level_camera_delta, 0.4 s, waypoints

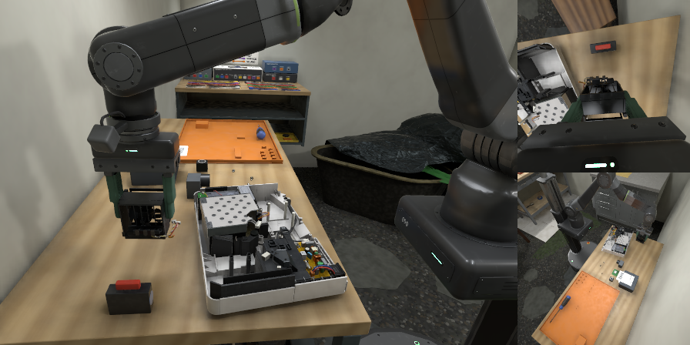R -166 262 424, 1 100 0, -100 1 -5, 65. Camera 379, 2 41 91, 100 -5 0

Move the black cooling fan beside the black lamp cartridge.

R498552490500500500490
